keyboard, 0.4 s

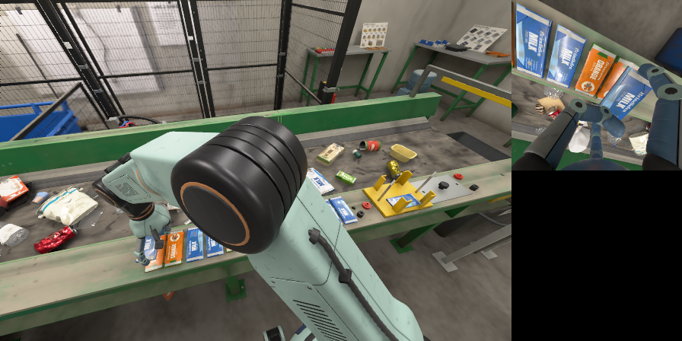R -284 553 253, 1 100 -1, -99 1 -14, 102, tips 0 27 97, 65 37 146, -66 37 146. Base. Camera 639, 0 71 70, 100 0 0

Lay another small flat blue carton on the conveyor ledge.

> a60 f54 s14 q3 x15
